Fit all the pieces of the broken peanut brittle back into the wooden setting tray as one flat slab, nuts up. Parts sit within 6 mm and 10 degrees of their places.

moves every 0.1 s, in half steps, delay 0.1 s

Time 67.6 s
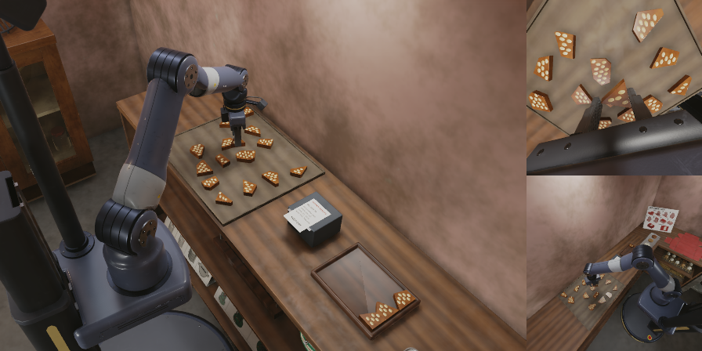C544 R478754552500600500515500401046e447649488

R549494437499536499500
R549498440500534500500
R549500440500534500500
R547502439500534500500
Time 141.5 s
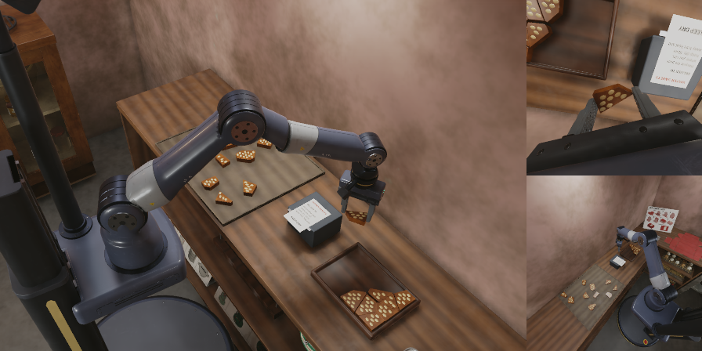C544 R563753470500600499413500549061e487660458

R533500441499536499500
R534500440500536500500
R533500438500534500500
R535504437500534500500
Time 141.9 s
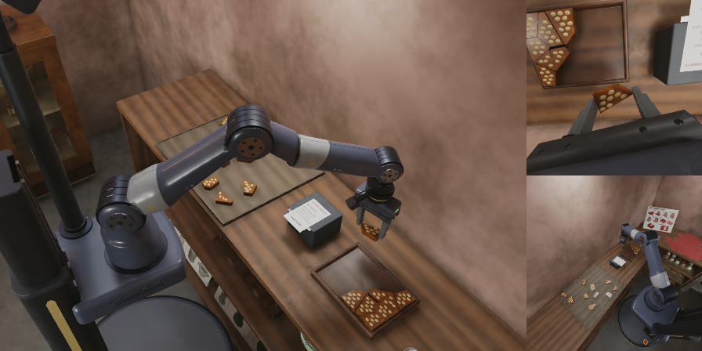C544 R571753457500600500429500571061e491666452

R535510437499536499500
R533518438499534499500
R529522442499530499500
R524528452500526500500
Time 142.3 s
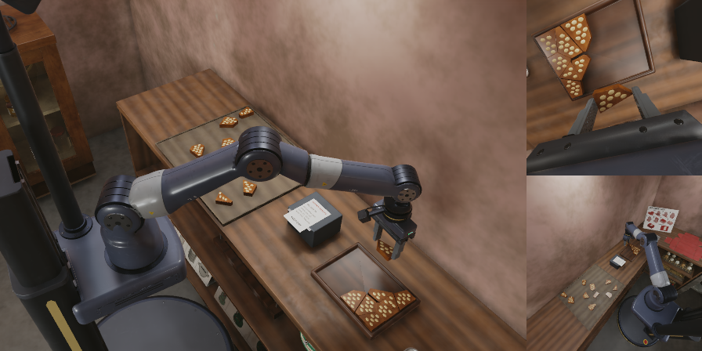C544 R579755444500600499451501587061e497675445

R520532463501522499500
R513536475500518497500
R506534489499512499500
R502528496500506500500
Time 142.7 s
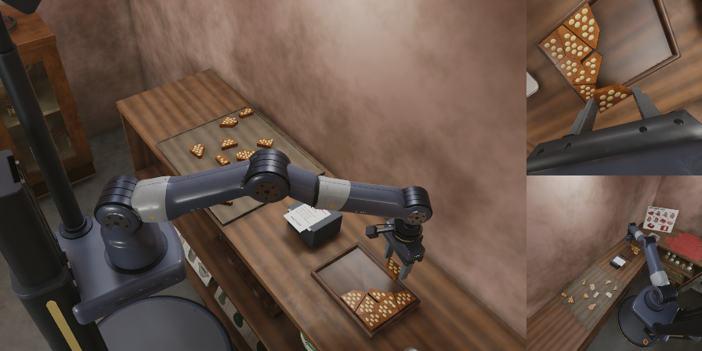C544 R583763435500600500467500594061e501686441

R500524500500502500500
R499516501
R497514503
R499510501
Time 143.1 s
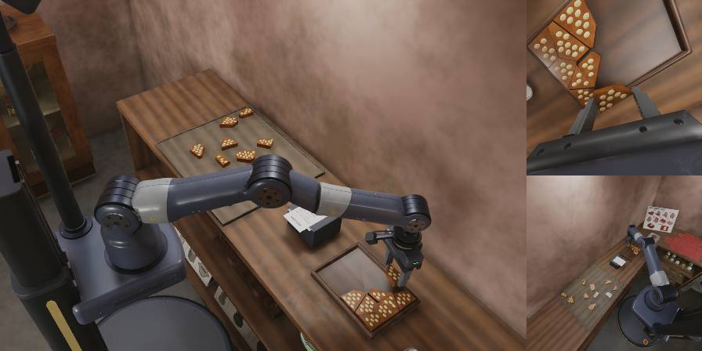C544 R584769435500600499469501595061e502689441

R499508501
R500504500
R499502499
hold
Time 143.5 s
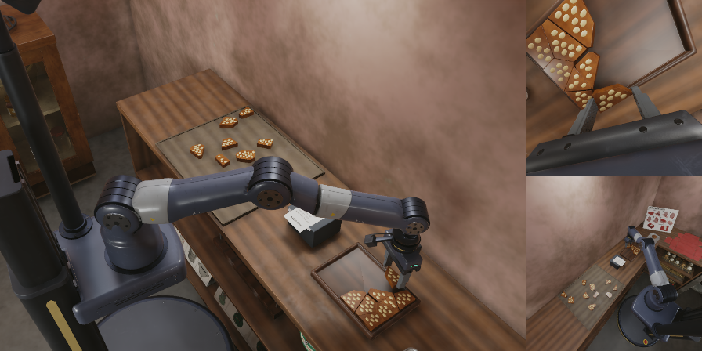C544 R584771435500600499469501595061e502691441

R497500500
hold
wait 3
R499498501
R497498503
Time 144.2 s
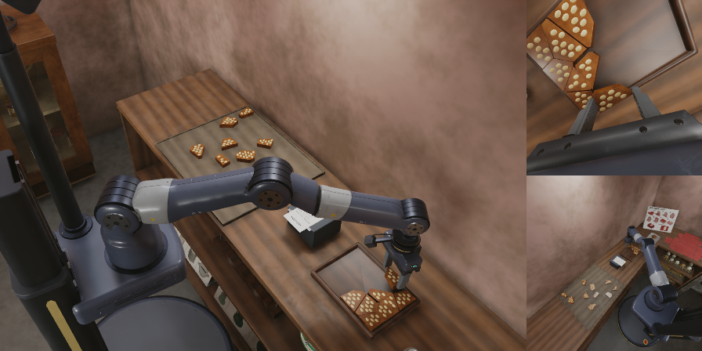C544 R584771435500600499469501595061e502691441

hold
hold
hold
R497498500
R496500498500502500500
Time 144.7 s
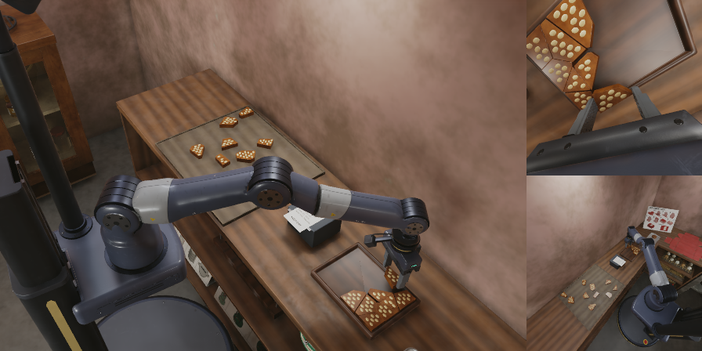C544 R584771435500600499469501595061e502690441

R496502498
R496504498
R497506500
R497506500
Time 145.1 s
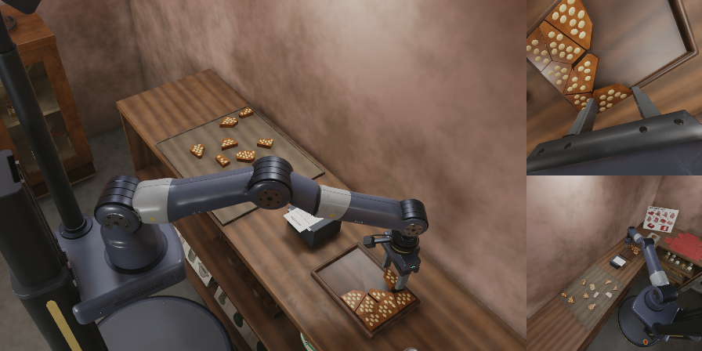C544 R583772435500600499470501595061e502690441

R497506500
R497506500
R499506499
R500504497
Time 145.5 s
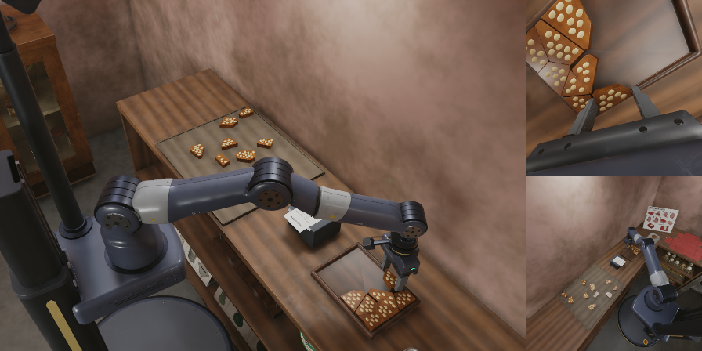C544 R583774435500600499470501595061e502691441

R502502496
R502498496
R502496496
R502498496
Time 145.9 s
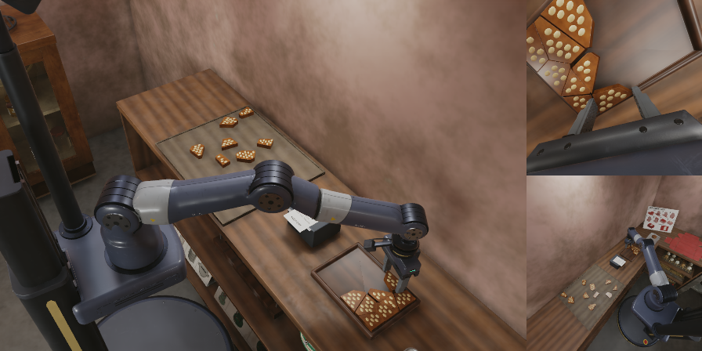C544 R584775434500600499470501595061e503693440

R502498496
hold
hold
hold
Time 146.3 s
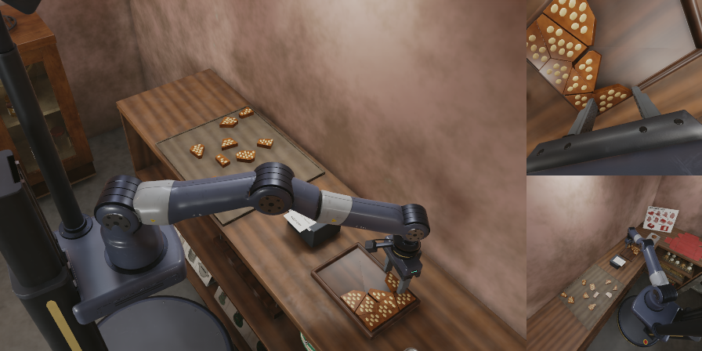C544 R585775434500600499470501595061e503694440

hold
R499500499
R500502500
hold
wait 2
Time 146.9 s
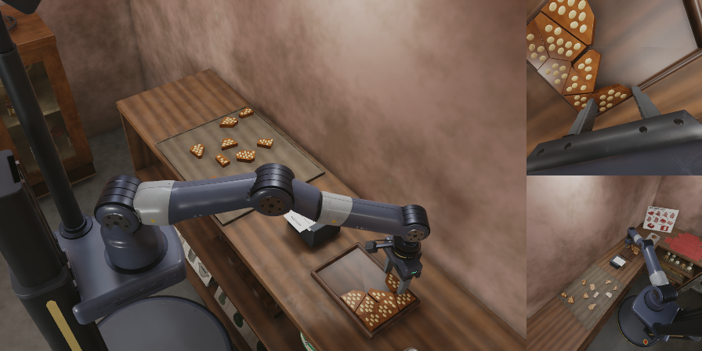C544 R585775434500600499470501595061e503695440

R497498500500500500514
R497498500500500500509
hold
hold
hold
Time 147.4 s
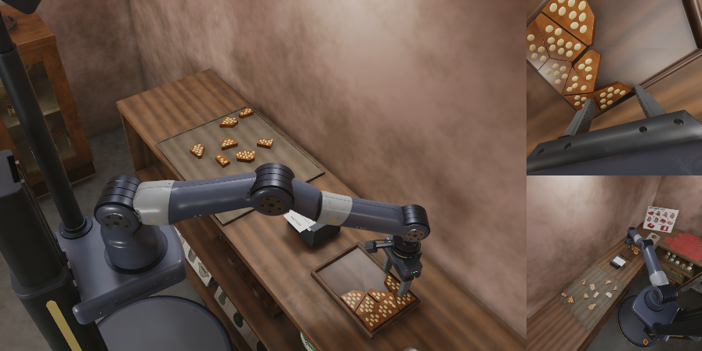C544 R585775434500600499470501595070e503695440

hold
R500494500
R500488500
R497480500
R496468501
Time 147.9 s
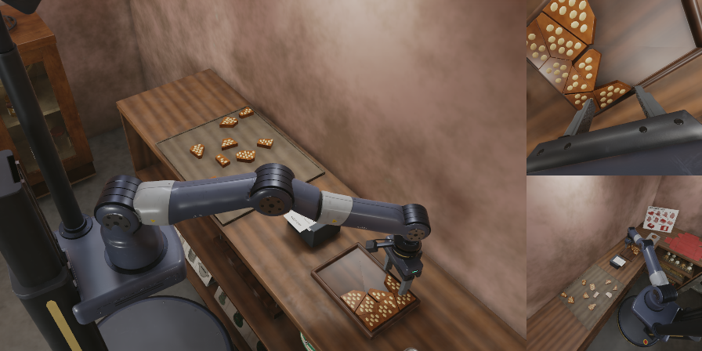C544 R585774434500600499470501595070e503695440

R494460503500498500500
R488454505500496500500
R474452516500492500500
R460452525500490500500
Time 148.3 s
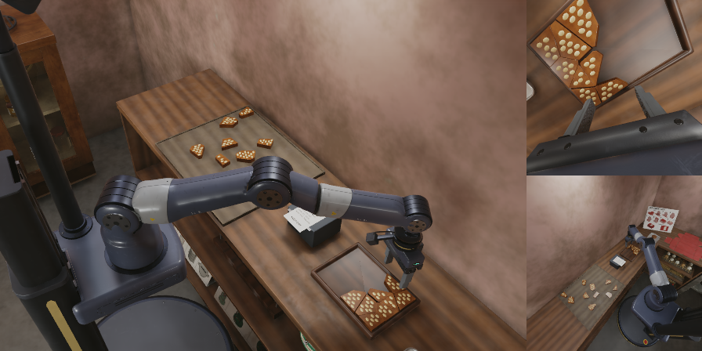C544 R584767434500600499469501595070e502688440

R444456537500488500500
R432464544500486500497
R422474548500484500507
R418484549501482501500
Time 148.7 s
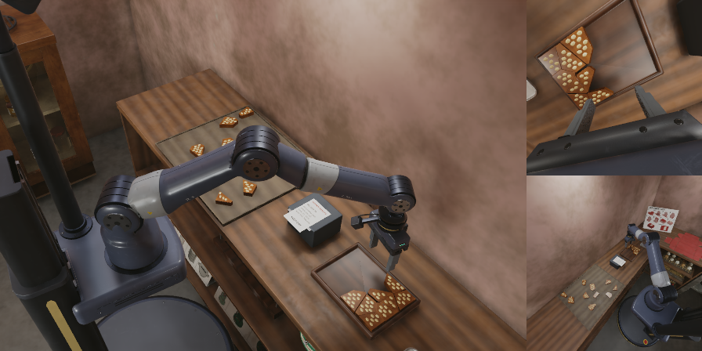C544 R573758442500600499460501592070e493669444

R417492551501482501500
R418498552500480500500
R418498552500480500500
R415496552501480501500
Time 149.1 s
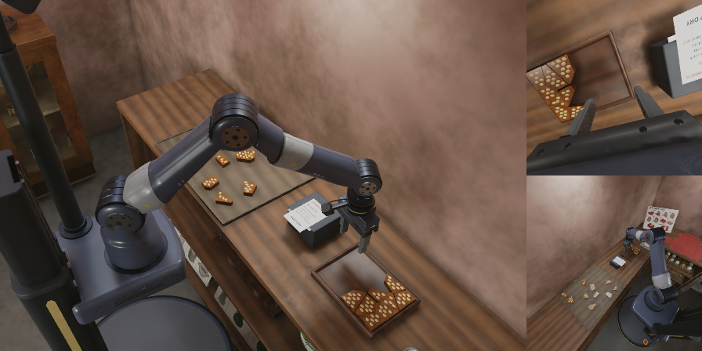C544 R555756453501600499447501585067e482653450

R414498551501480501500
R415502549500478500500
R415502549500478500500
R417500548500478503500
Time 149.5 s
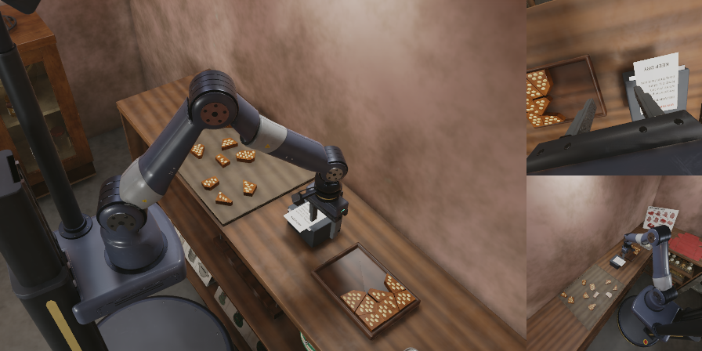C544 R536756464501600499434501575067e471644455

R418498549500478503500
R421498552501478501500
R422498554501480501500
R422496554500480500500
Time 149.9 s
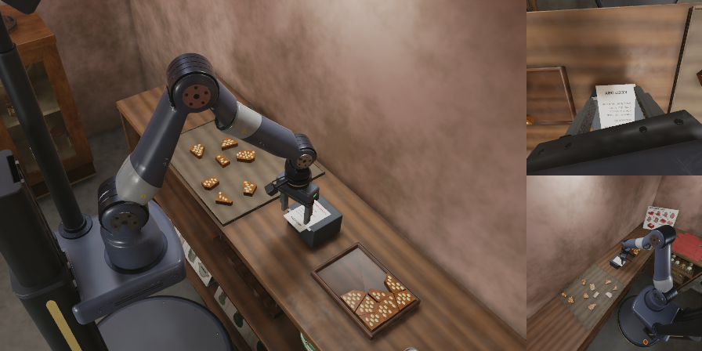C544 R518756476500600499422501563067e461637460

R419496551500480500500
R417498548501480501500
R417500548501480501500
R420502548501480501500
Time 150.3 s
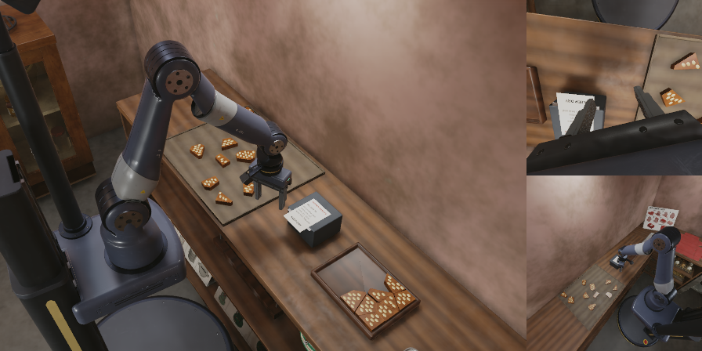C544 R500756488500600499413501550067e451633464

R416506554501480501500
R418510555500482500500
R425516548500484500500
R435522542501486501500
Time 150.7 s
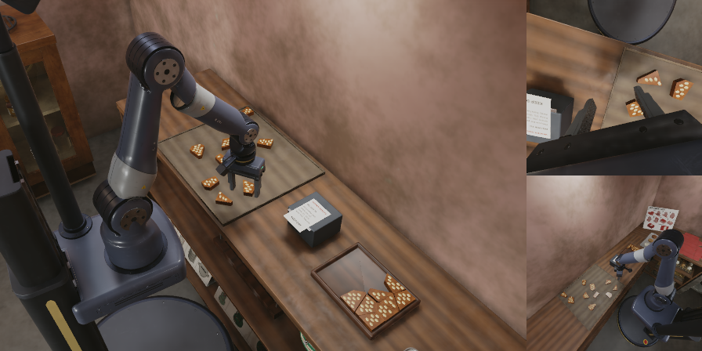C544 R482757499501600499407501537067e442630469

R449528535501490501500
R459532529501492501500
R471536518501492501500
R481536509501494501500
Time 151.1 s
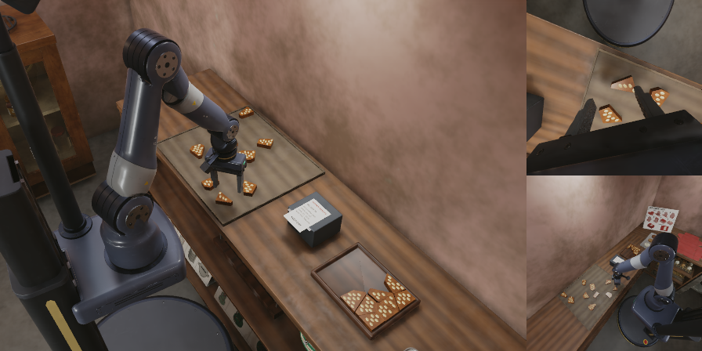C544 R470763508501600499404501528067e441632475

R491530505501496501500
R494524503
R497520500
R500516497
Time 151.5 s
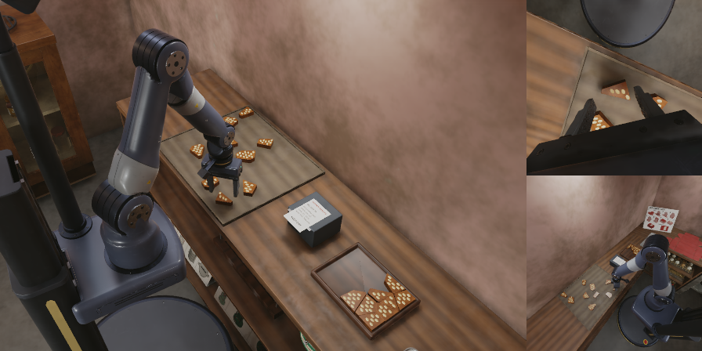C544 R467770509500600499403500525067e444635481

R502512496
R502508496
hold
R500502497
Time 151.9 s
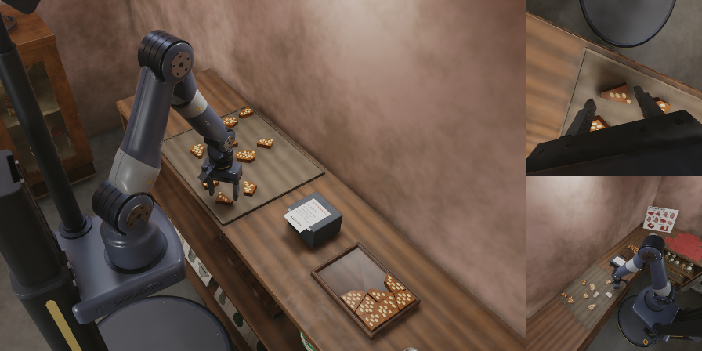C544 R468773509500600500403500525067e446637483

hold
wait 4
R501500499
hold
hold
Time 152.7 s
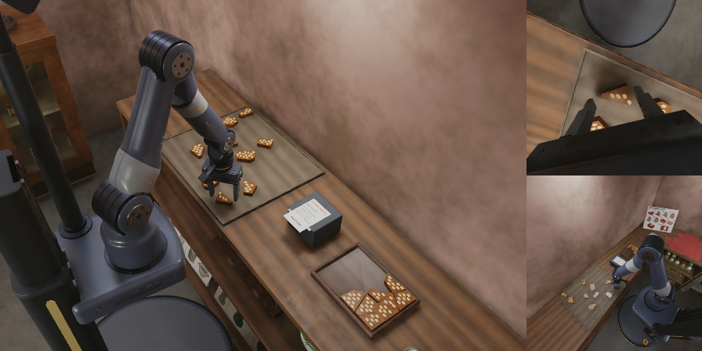C544 R468773509500600500403500525067e446637483

hold
R500502497
R499504499
R499508499
R500512497
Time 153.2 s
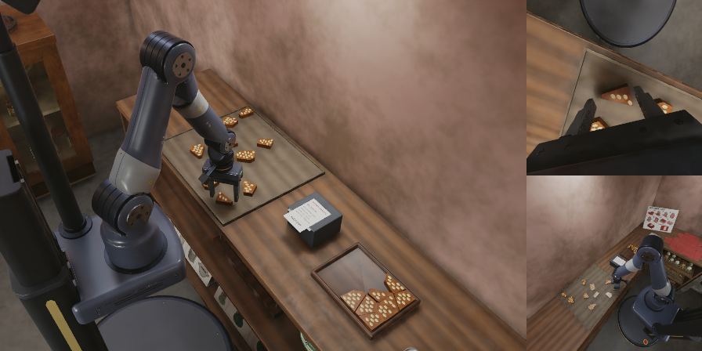C544 R468774509500600500403500525067e446638484

R500512497
R499510499
R497508500
hold
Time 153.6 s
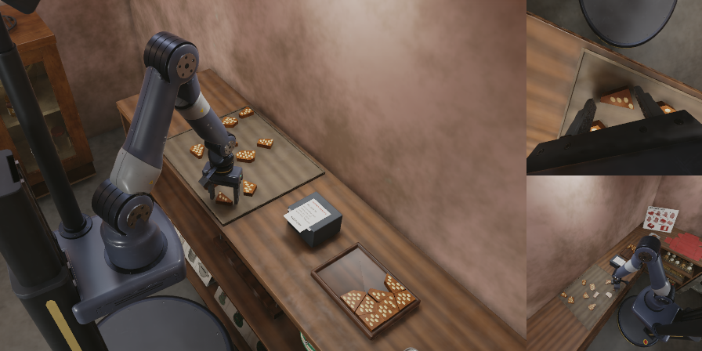C544 R468777508500600500403500525067e448639486

hold
R501500499500500500495
hold
R500500497500502500495
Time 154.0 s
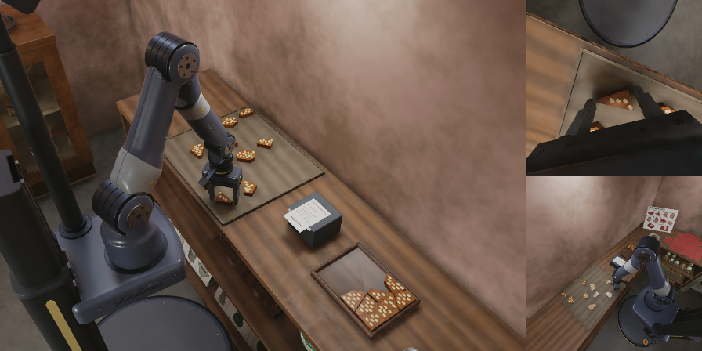C544 R468777509500600499403500525065e448640486

R499498499501500499495
R499498499501500499495
R499500499500500500495
R501500499500500500495
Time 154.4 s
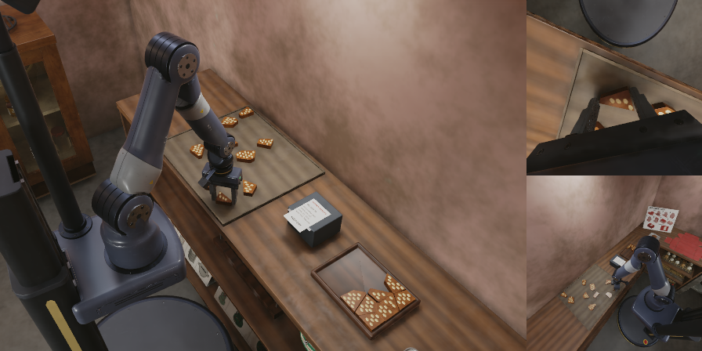C544 R467777509500600500403500526055e448640486

R501500499500500500495
hold
hold
R499496499
